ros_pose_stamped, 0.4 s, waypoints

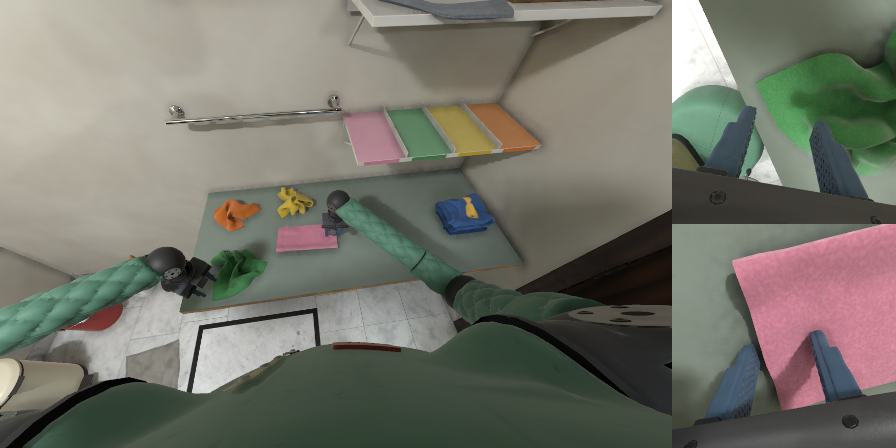R 662 -76 775, 1 11 -99, 5 99 11, 44. L 463 387 850, 5 -5 -100, 86 -51 7, 46. Base. Head -9 54. Camera 131 -7 1603, 57 -9 -82, -15 -99 0
right_pose: {position: {x: 0.6624, y: -0.0759, z: 0.7755}, orientation: {x: 0.024, y: 0.998, z: 0.054, w: 0.002}}
right_gripper: {position: 0.0436}
left_pose: {position: {x: 0.4633, y: 0.3869, z: 0.8504}, orientation: {x: 0.869, y: 0.493, z: 0.009, w: 0.034}}
left_gripper: {position: 0.0463}
base: {forward: 0.0000, left: 0.0000, turn_left: 0.000}
head: {pan: -0.151, tilt: 0.949}

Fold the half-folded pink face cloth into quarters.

right_pose: {position: {x: 0.6621, y: -0.0760, z: 0.7721}, orientation: {x: 0.024, y: 0.998, z: 0.054, w: 0.002}}
right_gripper: {position: 0.0355}
left_pose: {position: {x: 0.4600, y: 0.3870, z: 0.8480}, orientation: {x: 0.874, y: 0.485, z: 0.009, w: 0.037}}
base: {forward: 0.0000, left: -0.0001, turn_left: 0.000}
head: {pan: -0.152, tilt: 0.947}
